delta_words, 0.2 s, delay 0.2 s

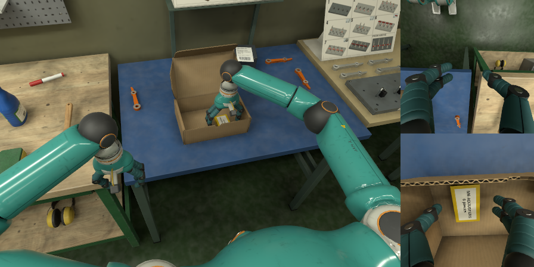R 110 725 649, 0 100 0, -96 0 -27, 95, tips 0 -57 145, 12 56 147, -12 56 146. L -192 616 322, -2 100 5, -98 -1 -22, 56, tips 0 37 145, 12 -36 146, -12 -35 146. Base. Camera 1608, 2 78 63, 100 -3 0

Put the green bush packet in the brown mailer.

R right 26 up 90 near 17 tipaway 0 open 1t500500500i500501500m500500500 L right 0 close 1t500500500i500500500m500499501 B500500500
